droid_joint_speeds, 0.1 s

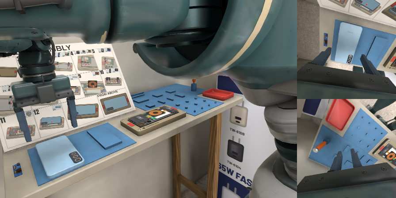R joints 83 53 -74 108 -91 101 8, 438 -234 137, 0 0 -100, -73 68 0, 27. L joints 87 79 -91 122 -93 86 43, 362 341 74, 0 0 -100, 1 -100 0, 92. Torso joints 376. Base. Camera -116 395 271, 77 -56 -31, -60 -80 -6

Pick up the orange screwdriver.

[0.04, 0.13, 0.05, -0.36, -0.01, 0.04, -0.21, 0.75, 0.00, 0.00, 0.00, 0.00, 0.00, 0.00, 0.00, 0.17, 0.000, 0.000, 0.000, 0.00]
